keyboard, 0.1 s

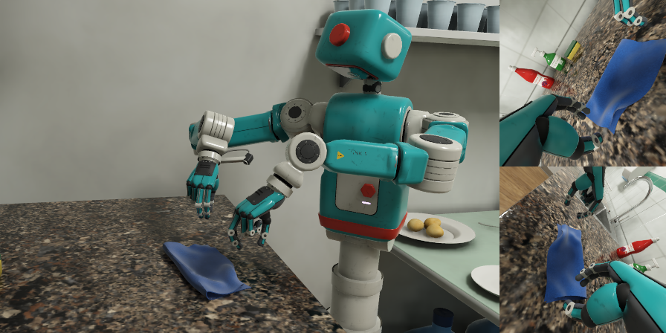R -66 288 862, 0 100 0, -20 0 -98, 25, tips 10 13 82, 15 48 82, 4 49 82, -7 27 44, -14 26 39. L 14 286 718, 0 100 -1, 95 0 31, 25, tips 10 -14 82, 16 -48 83, 5 -49 82, -6 -26 44, -14 -26 39. Camera 360, 1 23 97, 100 -5 0

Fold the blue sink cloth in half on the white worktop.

R> d8 r15 w9 L> d10 r15 w7
